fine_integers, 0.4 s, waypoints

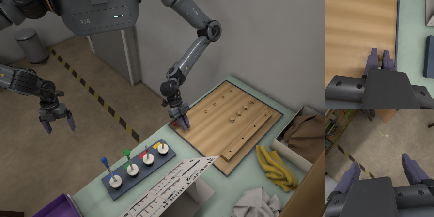R 303 -301 868, 25 -5 -97, -18 -98 0, 94. L 416 260 786, 58 21 -79, 35 -94 0, 14. Base. Camera 941 -3 1632, -61 17 -77, 30 95 -2
30280,-30128,86811,30808,-2721,3982,9400,41614,25956,78621,-28228,-5048,-9755,1364,0,0,0

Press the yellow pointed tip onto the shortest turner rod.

30287,-30107,86811,30812,-2722,3984,9400,47158,17590,88960,-28221,-5040,-9748,0,-14,-24,0
